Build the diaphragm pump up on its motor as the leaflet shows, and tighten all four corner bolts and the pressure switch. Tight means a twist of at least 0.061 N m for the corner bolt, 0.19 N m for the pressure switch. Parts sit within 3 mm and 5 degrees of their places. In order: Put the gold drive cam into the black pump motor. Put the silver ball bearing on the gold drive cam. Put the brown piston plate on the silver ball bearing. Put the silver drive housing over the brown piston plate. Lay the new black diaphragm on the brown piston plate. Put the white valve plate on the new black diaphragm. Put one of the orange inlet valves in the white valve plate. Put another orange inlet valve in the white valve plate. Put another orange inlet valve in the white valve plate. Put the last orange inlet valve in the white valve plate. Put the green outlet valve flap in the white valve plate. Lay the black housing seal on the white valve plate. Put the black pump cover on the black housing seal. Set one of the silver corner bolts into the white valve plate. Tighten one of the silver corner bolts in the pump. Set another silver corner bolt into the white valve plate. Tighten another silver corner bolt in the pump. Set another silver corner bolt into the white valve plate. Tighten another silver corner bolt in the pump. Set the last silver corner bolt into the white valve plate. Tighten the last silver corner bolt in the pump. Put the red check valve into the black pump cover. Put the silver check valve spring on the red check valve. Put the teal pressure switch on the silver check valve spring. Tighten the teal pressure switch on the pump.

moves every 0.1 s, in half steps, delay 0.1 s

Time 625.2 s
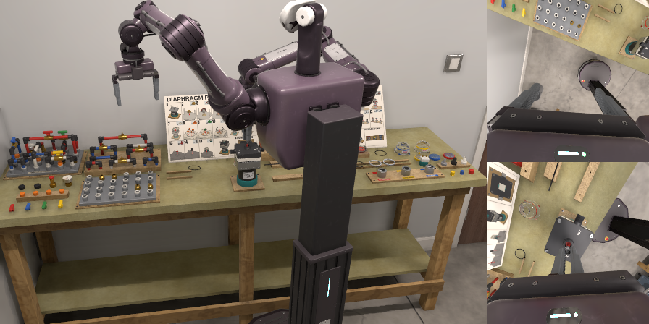C528 R505705685500600500563500422009e574608696 L417636614500600500591500540110e463569553

R505508496
R504508499
R503508500
R502510499
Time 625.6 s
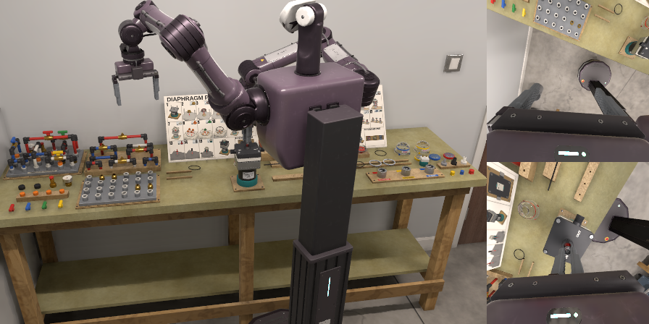C528 R505707685500600500563500422009e574609696 L417636614500600500591500540110e463569553

R503510498
R503508498
R503508498
R503508500
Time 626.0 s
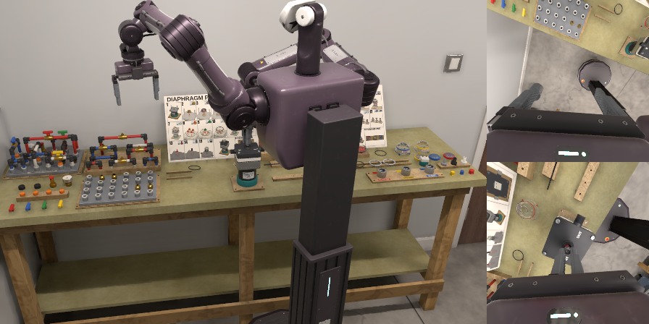C528 R505709685500600500563500422009e573611696 L417636614500600500591500540110e463569553

R503508500
R504508499
R504506499
hold
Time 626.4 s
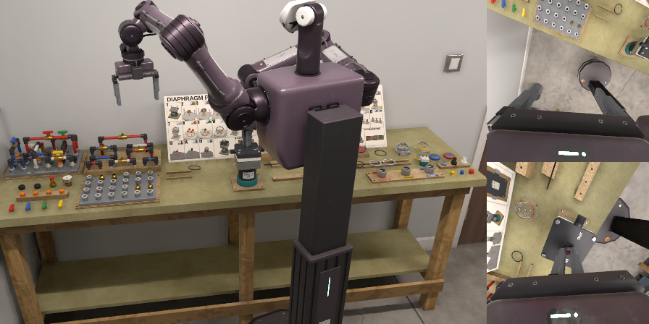C528 R505711685500600500563500422009e573612696 L417636614500600500591500540110e463569553

hold
R503500498500500500514
R503500498500500500507
hold
hold
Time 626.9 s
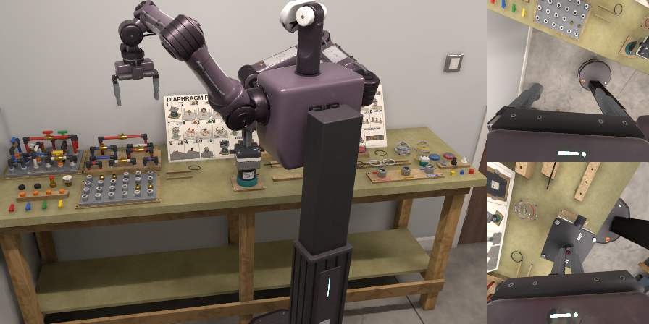C528 R505711685500600500563500422018e573612696 L417636614500600500591500540110e463569553

hold
hold
hold
hold
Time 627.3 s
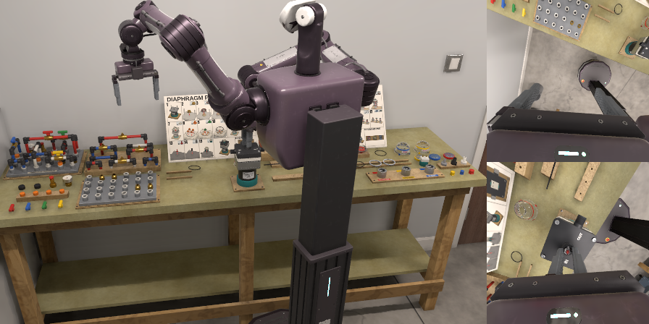C528 R505711685500600500563500422016e573612696 L417636614500600500591500540110e463569553

R506488501
R511470501500498500500
R531456504500492500530
R557450511500482500500
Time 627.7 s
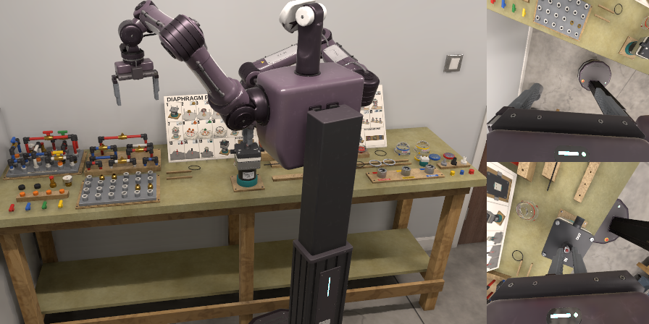C528 R508706685500600500565500424016e577609697 L416636614500600500591500540110e463569553

R578454518500476500500e575462507
R588466518500474500500e579466504
R586494516500474500500
R578532515500476500500
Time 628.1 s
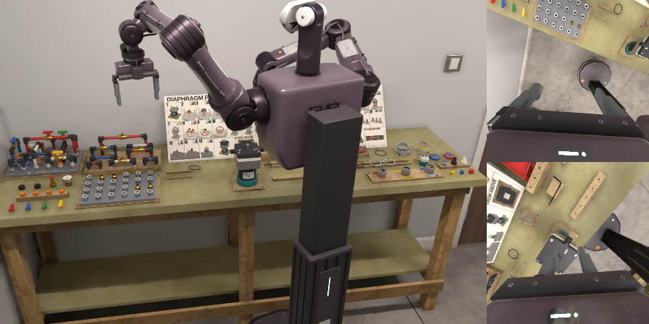C528 R526700689499600500578501438046e595602698 L417636614500600500591500540110e463569553

R571558516499478498500
R565570515499480498500
R557568514500482500500
R549556510500486500500e524520504
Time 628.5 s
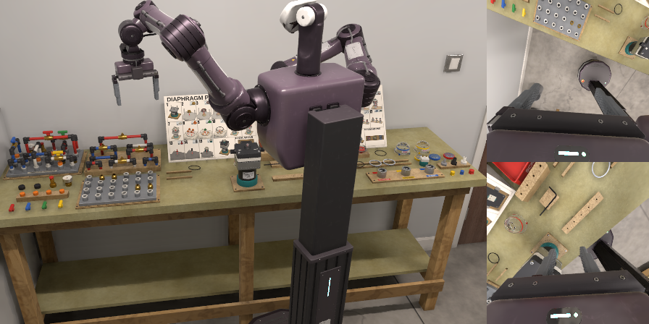C528 R540714692500600500587500451046e605609700 L416636614500600500591500540110e463569554

R535536506500492500500
R516514500
hold
hold
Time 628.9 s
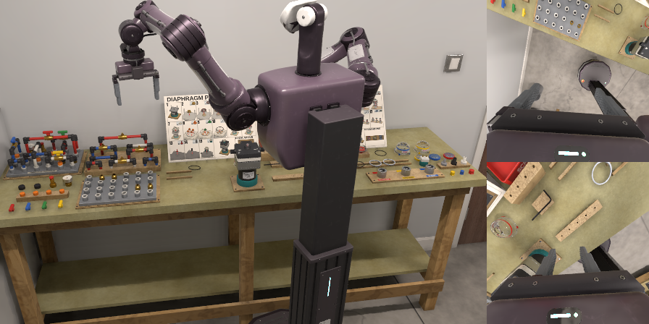C528 R544719693500600499589500454046e607610700 L417636614500600500591500540110e463569554

hold
B499496500
R504500499 B496485500
R507500499501500502500 B494473500
